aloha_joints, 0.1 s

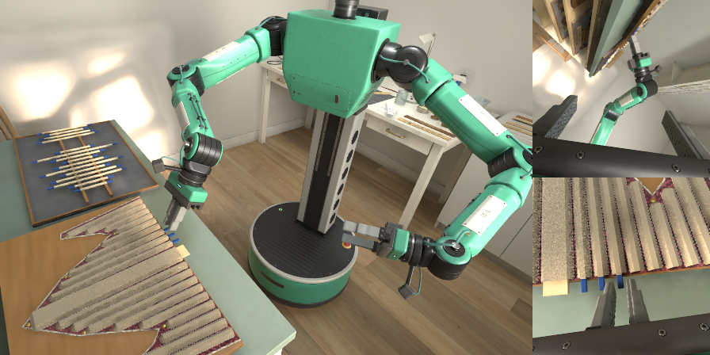R joints 73 14 -85 71 45 -75 74, 768 -46 62, 49 -10 -87, -20 -98 0, 15. L joints 24 65 -40 89 -21 60 -158, 566 337 127, 26 -96 -8, 57 8 82, 110. Torso joints 655. Base. Camera 1116 455 628, -69 -45 -57, -59 80 8
[0.419, 1.139, -0.692, 1.547, -0.362, 1.052, -2.758, 1.00, 1.266, 0.243, -1.476, 1.244, 0.779, -1.316, 1.289, 0.14, 0.655, 0.000, 0.000, 0.000]

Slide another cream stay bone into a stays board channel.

[0.419, 1.140, -0.693, 1.549, -0.363, 1.049, -2.757, 1.00, 1.270, 0.324, -1.458, 1.354, 0.786, -1.353, 1.294, 0.14, 0.655, 0.000, 0.000, 0.000]
